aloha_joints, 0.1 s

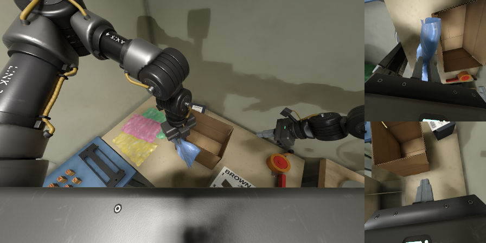R joints 75 87 -92 129 -44 2 68, 388 -363 279, 29 50 -82, 87 -50 0, 0. L joints 107 2 -100 126 -65 10 67, 331 3 343, -9 -9 -99, 54 -84 3, 13. Torso joints 900. Base. Head 0 56. Camera 121 0 784, 56 0 -83, 0 -100 0
[1.867, 0.036, -1.748, 2.193, -1.138, 0.170, 1.167, 0.12, 1.305, 1.516, -1.609, 2.245, -0.764, 0.027, 1.180, 0.00, 0.900, 0.000, 0.000, 0.000, 0.001, 0.977]

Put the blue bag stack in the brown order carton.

[1.849, -0.038, -1.745, 1.940, -1.149, 0.230, 1.224, 0.06, 1.305, 1.516, -1.610, 2.245, -0.763, 0.027, 1.179, 0.00, 0.900, 0.000, 0.000, 0.000, 0.004, 0.978]
